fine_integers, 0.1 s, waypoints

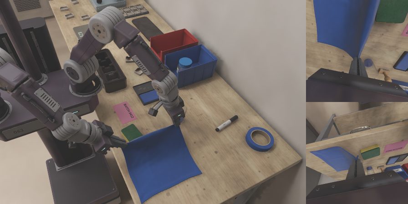R 373 232 103, 0 62 -79, -100 -1 0, 4. L 371 470 100, 0 26 -97, -100 -1 0, 3. Camera 872 110 893, -60 30 -74, 44 90 1
37337,23168,10345,-18494,18286,6345,376,37066,47032,9959,-20875,20764,2719,345

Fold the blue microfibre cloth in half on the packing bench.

36319,23119,11479,-18462,18350,6400,521,36048,46981,11069,-20894,20705,2748,0
